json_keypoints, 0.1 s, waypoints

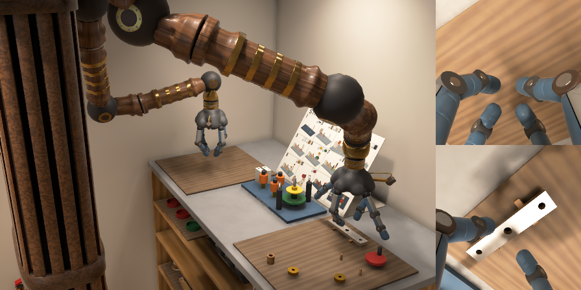R 723 -229 67, 0 0 -100, -100 -8 0, 44, tips 0 -35 178, 142 0 161, 0 28 177, -144 0 159. L 551 392 108, 0 0 -100, -97 -25 0, 33, tips 0 26 178, 27 0 179, 0 -26 178, -27 0 179. Base. Camera -222 -1219 826, 41 83 -36, 89 -45 -1
{"right": {"points": [723.1, -229.6, 187.4, 755.0, -226.8, 67.4, 691.0, -231.6, 67.4], "thumb": [0.0, -35.4, 178.2], "index": [141.7, -0.4, 161.5], "middle": [0.0, 28.3, 177.4], "ring": [-144.2, -0.1, 158.5]}, "left": {"points": [550.8, 391.8, 228.0, 525.0, 385.0, 108.1, 576.5, 398.4, 108.0], "thumb": [0.0, 26.4, 178.4], "index": [26.9, 0.1, 179.1], "middle": [0.3, -26.4, 178.5], "ring": [-26.8, -0.2, 178.7]}, "base": [0.0, 0.0, 0.000]}

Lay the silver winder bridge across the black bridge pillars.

{"right": {"points": [723.8, -229.1, 186.9, 754.5, -226.9, 66.9, 693.3, -231.2, 66.9], "thumb": [0.0, -33.0, 178.1], "index": [146.3, -0.4, 157.7], "middle": [0.0, 29.9, 177.9], "ring": [-145.5, -0.1, 158.1]}, "left": {"points": [550.4, 391.0, 228.0, 525.0, 384.7, 107.9, 576.3, 398.6, 108.1], "thumb": [0.0, 26.3, 178.4], "index": [27.3, 0.1, 179.6], "middle": [-0.6, -26.9, 177.7], "ring": [-26.2, -0.1, 178.6]}, "base": [0.0, 0.2, 0.000]}
